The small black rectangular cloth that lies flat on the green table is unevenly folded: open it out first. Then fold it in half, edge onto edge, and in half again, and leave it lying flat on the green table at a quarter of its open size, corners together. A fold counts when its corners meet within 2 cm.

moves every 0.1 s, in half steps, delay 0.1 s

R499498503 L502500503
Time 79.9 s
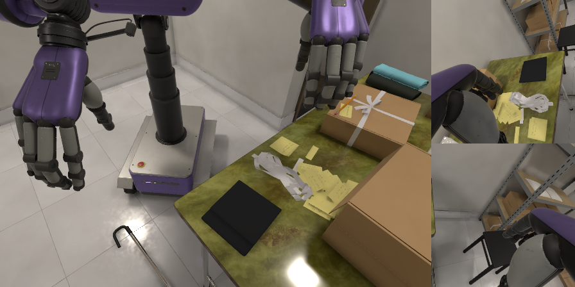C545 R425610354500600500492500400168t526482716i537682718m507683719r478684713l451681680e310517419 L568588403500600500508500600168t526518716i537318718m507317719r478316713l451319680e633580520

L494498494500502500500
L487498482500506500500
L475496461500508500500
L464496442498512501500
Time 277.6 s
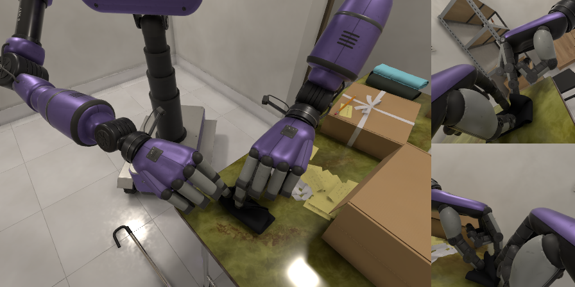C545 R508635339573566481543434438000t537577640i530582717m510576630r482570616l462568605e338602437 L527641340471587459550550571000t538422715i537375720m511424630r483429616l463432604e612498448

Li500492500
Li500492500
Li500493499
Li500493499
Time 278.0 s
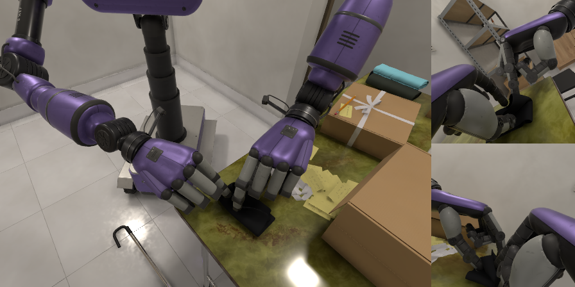C545 R508635339573566481543434438000t537577640i530582717m510576630r482570616l462568605e338602437 L527641340471587459550550571003t538422715i536362721m511424630r483429616l463432604e612498448

Li500492499
Li500492500
hold
hold
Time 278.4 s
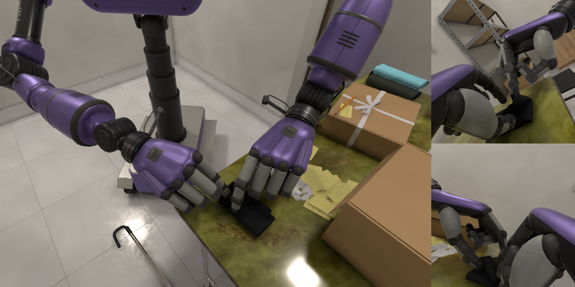C545 R508635339573566481543434438000t537577640i530582717m510576630r482570616l462568605e338602437 L527641340471587459550550571008t538422715i536352720m511424630r483429616l463432604e612498448

hold
R503500510 L502496508
R507502512 L507488512
R510502517 L511484519
R511502519 L513482522i501500499
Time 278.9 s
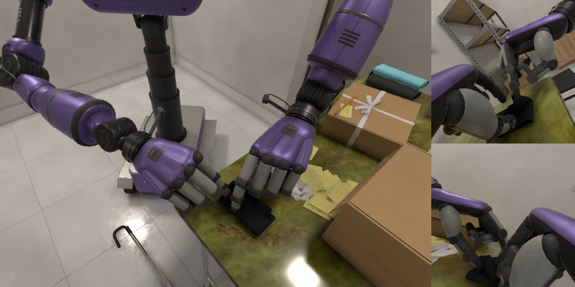C545 R508635339573566481543434438000t537577640i530582717m510576630r482570616l462568605e338603438 L527640341471587459550550571011t538424716i536350720m511424630r483429616l463432604e613497450

R510502517 L517486525
R509504516 L517490525
R510506517 L518494527
R508508518 L518496527
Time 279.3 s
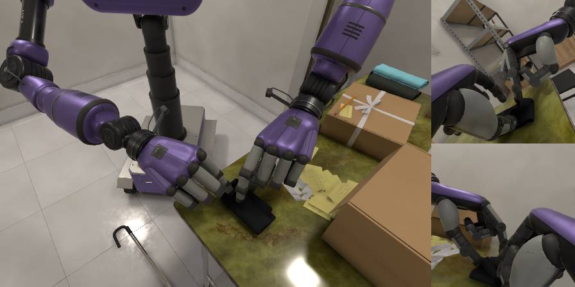C545 R510636342573566481543435438000t537577640i530582717m510576630r482570616l462568605e339606440 L531637346471587459550550571012t538426716i537350719m511424630r483429616l463432604e617495456

R507508517 L514496524
R508508514 L510498517
R507508512 L505498509
R503506510
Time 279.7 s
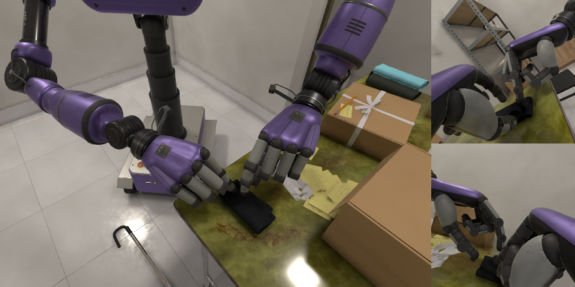C545 R512638345573566481543434438000t537577640i530582717m510576630r482570616l462568605e341608442 L534637350471586459550550571012t538426716i537350719m511424630r483429616l463432604e620496461

R502502508
hold
hold
hold
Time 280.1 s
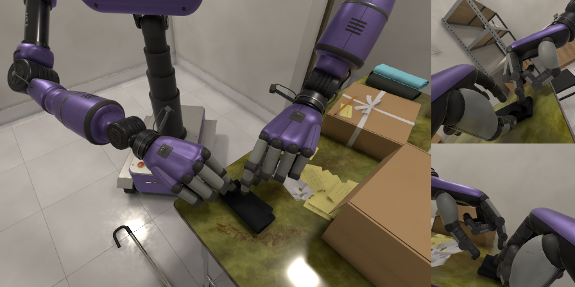C545 R513639345573566481543434438000t537577640i530582717m510576630r482570616l462568605e341610443 L534637350471587459550550571012t538426716i537350719m511424630r483429616l463432604e620496461

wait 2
L504496502
R499498503
L504496502
hold
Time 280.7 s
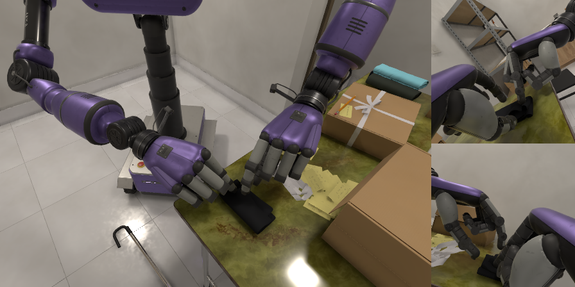C545 R512639345573566481543434438000t537577640i530582717m510576630r482570616l462568605e341610443 L534637350471587459550550571012t538426716i537350719m511424630r483429616l463432604e620495461

R503498505
hold
R501492506
R499486505
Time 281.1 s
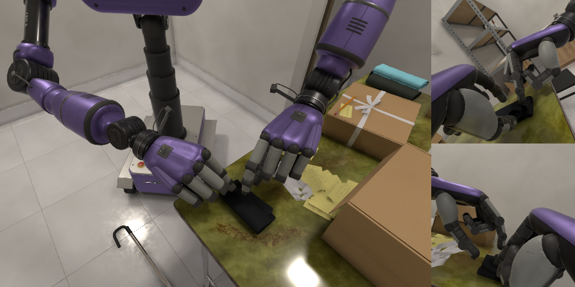C545 R512639345573566481543434438000t537577640i530582717m510576630r482570616l462568605e341609443 L534637350471587459550550571012t538426716i537350719m511424630r483429616l463432604e621495461

R499478505
R500476507
R502476511
R501478513
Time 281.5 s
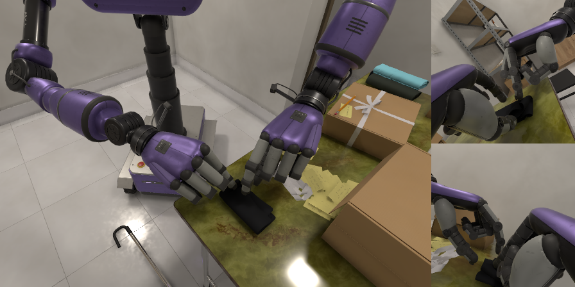C545 R512634346573566481543434438000t537577640i530582717m510576630r482570616l462568605e340609442 L534637350471587459550550571012t538426716i537350719m511424630r483429616l463432604e620495461

R501482513
R503486512
R502492508
hold
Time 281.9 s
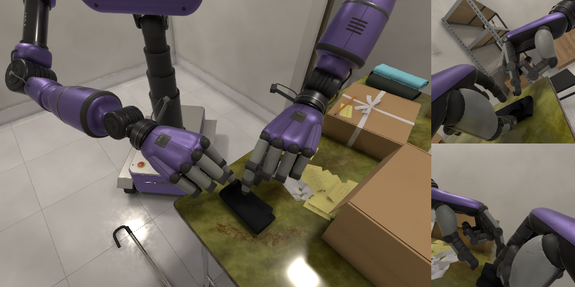C545 R512631347573566481543435438000t537577640i530582717m510576630r482570616l462568605e339609443 L534637350471587459550550571012t538426716i537350719m511424630r483429616l463432604e620495461

hold
R506498506 L502486499e482496473
R509496507 L505472492
R514494508 L503464482
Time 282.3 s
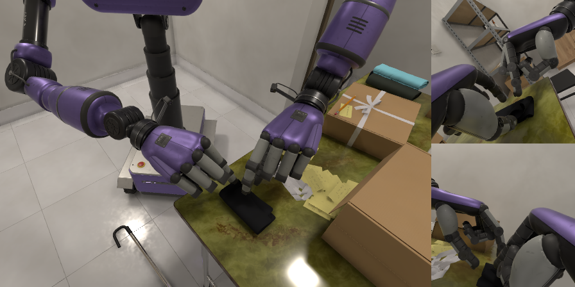C545 R513631347573566482543434438000t537577640i530582717m510576630r482570616l462568605e340609443 L534635350471587459550550571012t538426717i537350719m511424630r483429616l463432604e620495461

R514496508 L503466473500500500500
R518498508 L498476462
R518500508 L495490456
R517500506 L493498453
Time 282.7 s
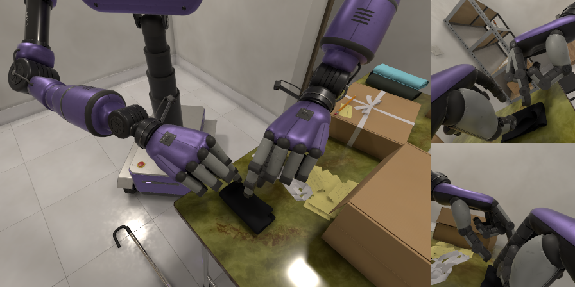C545 R516630348573566482543435438000t537577640i530582717m510576630r482570616l462568605e342609443 L534630343471587460550550571012t538426717i537350719m511424630r483429616l463432604e619492461

R515504503 L494504457e457512435
R511506503 L492514467e461520437
R508506505 L490524476
R505500504 L495522487
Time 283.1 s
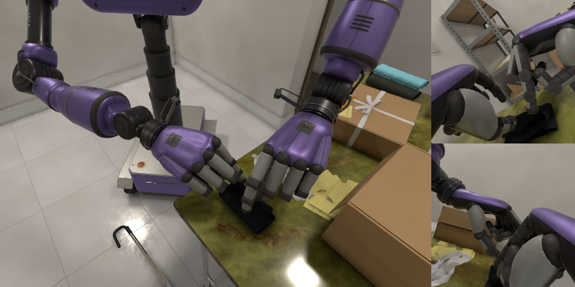C545 R518632348573566481543435438000t537577640i530582717m510576630r482570616l462568605e346609443 L533633334471587461550549571012t538426716i537350719m511424630r483429616l463432604e614492453

L499514498
L502508503
L503510505
L502510503
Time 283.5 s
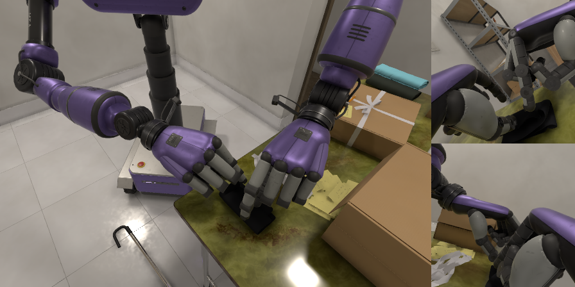C545 R519632348573566481543434438000t537577640i530582717m510576630r482570616l462568605e346610443 L532636332471587459550550571012t538426717i537350719m511424630r483429616l463432604e612496449

L501506502
hold
hold
hold
hold
